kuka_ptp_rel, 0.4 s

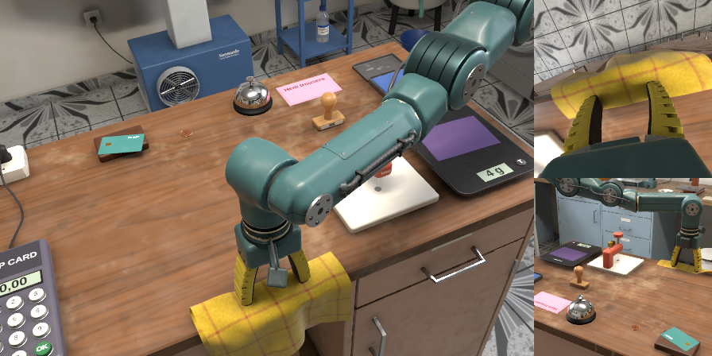R joints -21 55 10 27 0 -92 -69, 561 151 7, 0 0 -100, 100 1 0, 71. Torso joints 328. Base. Camera 712 597 673, -24 -69 -69, -92 39 -7

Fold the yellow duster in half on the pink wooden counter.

PTP_REL {A1 4.08, A2 -1.97, A3 1.50, A4 1.36, A5 -0.07, A6 -0.78, A7 -3.68}
GRIP(70.2)
